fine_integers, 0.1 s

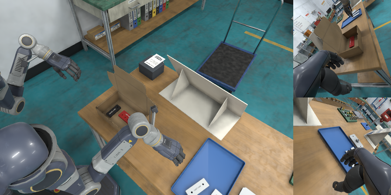R 426 -351 952, 1 -1 -100, 47 -88 2, 59, tips 15 10 125, 21 85 125, 4 84 125, -12 85 121, -27 87 109. L 359 255 1016, 14 -12 -98, -43 89 -17, 60, tips 15 -9 125, 21 -84 125, 4 -84 126, -12 -85 122, -27 -87 109. Base. Camera 150 -492 1708, 44 43 -79, 69 -72 0
42560,-35084,95179,30301,7641,105,5903,1489,1045,12474,2104,8469,12539,388,8427,12516,-1214,8540,12138,-2736,8690,10904,35896,25459,101577,-6851,29467,-2311,5966,1491,-949,12469,2111,-8414,12548,436,-8415,12586,-1247,-8481,12150,-2728,-8723,10913,0,0,0

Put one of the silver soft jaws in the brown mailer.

42673,-37402,94837,30664,5769,-45,5331,1489,1645,12474,2103,8069,12539,388,8227,12516,-1216,8381,12138,-2739,8629,10906,35880,25462,101578,-6850,29465,-2310,5999,1499,-930,12469,2108,-8435,12548,439,-8435,12589,-1243,-8523,12151,-2729,-8736,10915,1,1,-1
